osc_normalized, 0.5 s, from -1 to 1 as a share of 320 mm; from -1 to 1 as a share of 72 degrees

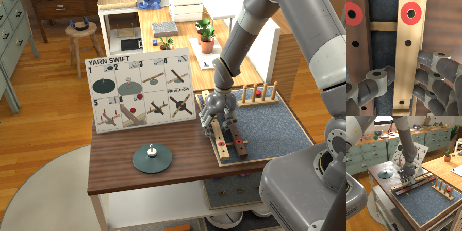R 573 47 40, 1 6 -100, 25 97 6, 25, tips 0 -24 174, 30 25 177, 0 24 177, -30 23 177. Base. Camera -243 525 885, 73 -26 -64, -37 -93 -4

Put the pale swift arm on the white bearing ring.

[0.000, 0.000, 0.025, 0.000, 0.000, 0.000, 0.87, 0.000, 0.005, -0.001, 0.000, -0.011, -0.002, 0.000, -0.011, -0.002, 0.000, -0.010, -0.002, 0.000, 0.000, 0.000]
